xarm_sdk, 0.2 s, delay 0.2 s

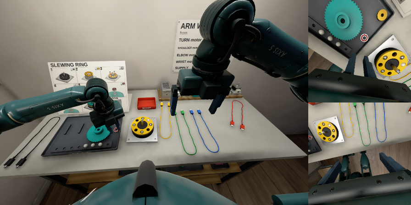R 327 -133 255, 0 0 -100, 0 -100 0, 110. L 394 156 84, 0 0 -100, 49 -87 1, 22. Base. Camera 113 -5 480, 75 -4 -66, -6 -100 0
right.set_servo_cartesian([326.6, -132.6, 255.4, -180.0, 0.0, 0.0])
right.set_gripper_position(850)
left.set_servo_cartesian([394.4, 156.3, 83.9, 179.7, -0.1, 29.4])
left.set_gripper_position(166)
base.move(0.0, 0.0, 0.0)

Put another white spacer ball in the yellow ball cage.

right.set_servo_cartesian([326.6, -132.5, 255.4, -180.0, 0.0, 0.0])
left.set_servo_cartesian([375.0, 198.3, 72.7, 180.1, 0.0, 12.4])
base.move(-0.1, 0.0, 0.0)
